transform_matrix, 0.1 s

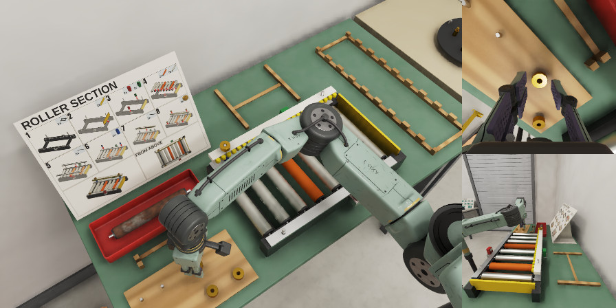R 534 408 905, 0 0 -100, 71 -70 0, 38. Base. Camera 236 486 1815, 46 -29 -84, -55 -84 -2
matrix: 0.704 0.711 0.002 0.534 0.711 -0.704 -0.002 0.408 0.000 0.002 -1.000 0.905; gripper: 0.038
base: 0.000 0.000 0.000

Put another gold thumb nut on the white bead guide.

matrix: 0.705 0.709 0.001 0.535 0.709 -0.705 -0.001 0.408 0.000 0.002 -1.000 0.903
